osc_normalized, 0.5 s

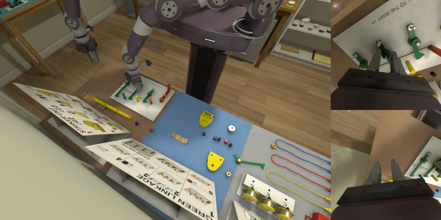R 358 -495 140, 0 1 -100, -52 85 1, 30. L 331 -230 38, 0 0 -100, 61 79 0, 30. Base. Camera 742 232 727, -44 -30 -85, -53 85 -3

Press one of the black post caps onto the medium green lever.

[0.000, 0.000, 0.000, 0.000, 0.000, 0.000, 0.36, -0.003, 0.030, 0.110, 0.000, 0.000, 0.000, 0.37, 0.000, 0.000, 0.000]
